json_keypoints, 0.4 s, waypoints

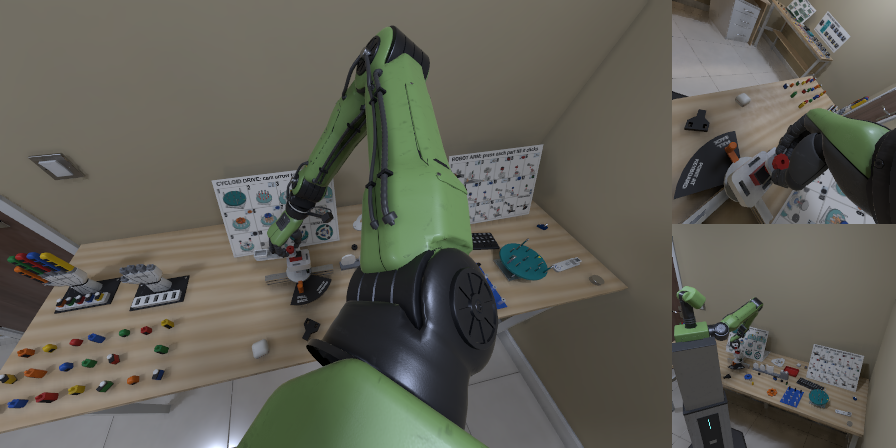R 407 -310 194, 5 -12 -99, 40 91 -9, 22, tips 15 27 124, 24 63 125, 6 64 125, -10 40 66. Base. Head -58 50. Camera 90 -66 757, 34 -54 -77, -85 -53 0
{"arm": {"points": [401.1, -296.2, 312.9, 399.1, -329.2, 195.7, 415.8, -291.4, 192.1], "thumb": [14.9, 26.7, 124.5], "index": [23.8, 62.8, 125.5], "middle": [6.5, 63.6, 125.3], "ring": [-9.7, 40.1, 65.9]}, "base": [0.0, 0.0, 0.000], "head": [-1.011, 0.873]}

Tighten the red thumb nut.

{"arm": {"points": [401.6, -296.0, 312.8, 403.1, -320.3, 194.8, 412.4, -299.5, 192.8], "thumb": [16.0, 43.0, 120.5], "index": [22.8, 55.5, 123.7], "middle": [6.4, 57.9, 123.0], "ring": [-9.7, 40.0, 62.9]}}
